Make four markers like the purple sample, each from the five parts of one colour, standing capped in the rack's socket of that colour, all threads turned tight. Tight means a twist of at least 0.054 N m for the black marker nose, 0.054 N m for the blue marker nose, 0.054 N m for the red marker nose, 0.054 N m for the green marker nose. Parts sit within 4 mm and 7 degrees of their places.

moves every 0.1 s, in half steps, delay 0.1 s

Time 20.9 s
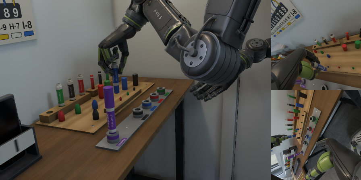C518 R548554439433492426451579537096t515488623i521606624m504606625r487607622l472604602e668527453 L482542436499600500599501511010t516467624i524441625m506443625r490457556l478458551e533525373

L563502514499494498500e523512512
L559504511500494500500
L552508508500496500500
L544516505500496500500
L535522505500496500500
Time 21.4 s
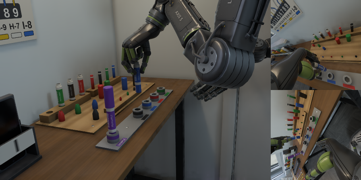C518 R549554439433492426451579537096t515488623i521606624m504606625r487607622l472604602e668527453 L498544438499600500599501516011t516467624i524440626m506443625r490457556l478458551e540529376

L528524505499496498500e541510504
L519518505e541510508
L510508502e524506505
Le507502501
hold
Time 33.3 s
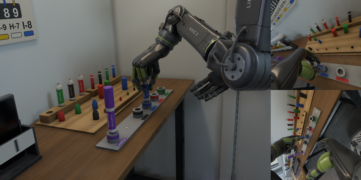C518 R549553439433492426451579537096t515488623i521606624m504606625r487607622l472604602e668527453 L503558439499600500598501519006t515465623i527442625m505445625r490457556l478458551e553531374

L500500500
L500498500
Lt506471487i493518492
hold
Lt505474489i493518492m501509495
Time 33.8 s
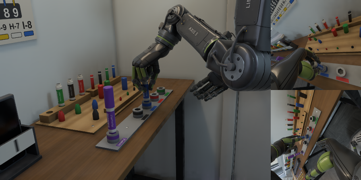C518 R549553439433492426451579537096t515488623i521606624m504606625r487607622l472604602e668527453 L503558438500600500598500520006t515465623i526442625m505446624r490457556l478458551e553531374

Lt504481493i495516493m501506497
hold
Lt503479492i496518492
Lt502480492i495517493m500505497
hold
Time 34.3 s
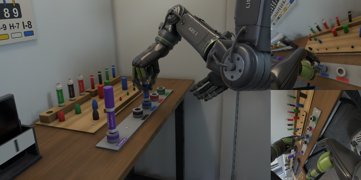C518 R549553439433492426451579537096t515488623i521606624m504606625r487607622l472604602e668527453 L503558438500600500598500519007t517465623i525440625m505446624r490457556l478458551e553531374

hold
L499498503
L499496503t503477491i497519492m501507497
Lt503474489i496521491m501508496
L501496502t504471487i495522490m500510495
hold
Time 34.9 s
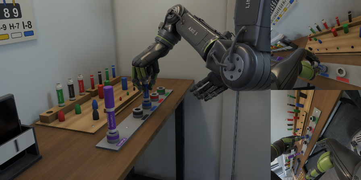C518 R549553439433492426451579537096t515488623i521606624m504606625r487607622l472604602e668527453 L503558438500600500598500519007t516465623i525440625m506445625r490457556l478458551e553531374

Lt503471487m500509495
hold
hold
Lt502470486m500507496
hold
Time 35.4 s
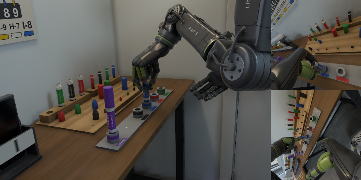C518 R549553439433492426451579537096t515488623i521606624m504606625r487607622l472604602e668527453 L503557438500600500598500519008t517466624i517439625m505447624r490457556l478458551e553531374

Lt501471486
hold
Lt500473488i504520492m500506497
L501500502t499477491i504519493m501504498
L501504502t498480493i502517494m501503499
L499506503t497482493i499515494m501500500
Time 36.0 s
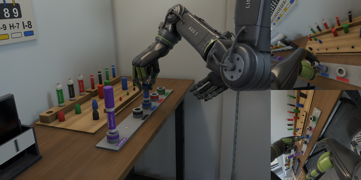C518 R549553438433492426451579537096t515488623i521606624m504606625r487607622l472604602e668527453 L503558438500600500598500520008t516466624i523439626m506448624r490457556l478458551e553531374

Lt497483494i498514495m500499501
Lt498484495m500498501
Lt498485495
Lt499486495
Lt503486496i498516495m500502500
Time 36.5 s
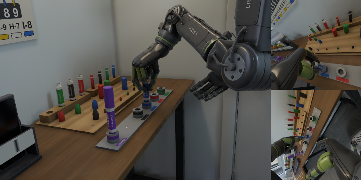C518 R549553438433492426451579537096t515488623i521606624m504606625r487607622l472604602e668527453 L503558438500600500598500520007t511465623i524440625m506446624r490457556l478458551e553531374

Lt504486496i498515495
Lm500501500
L501500502500500500500t505485496m500499501
Lt505485495
L501500502t506485495
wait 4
Lt507485495m500500499
hold
Lt503493498i498507498m500501500
Lt499500500i500499500m500500501
Lt500502500i500498500m500497501
L501500502t500504500i500496500m500495500
Lt502511500i500489499m500482500r500502502l500501502
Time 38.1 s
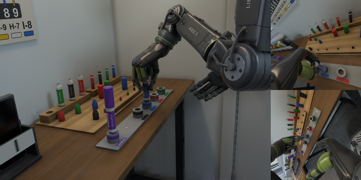C518 R549553439433492426451579537096t515488623i521606624m504606625r487607622l472604602e668527453 L503558438499600501598501520010t511467624i525438626m506446625r490457556l478458551e553531374

R501498502 Lt503514500i499489499m500481499r500501504l500501503
L500498500t502507500i499493500m500485500r500502507l501502506
Lm500495500l500501504
Lt501499500m500500501r500500504l500500503
Li500501500r500500502l500500502
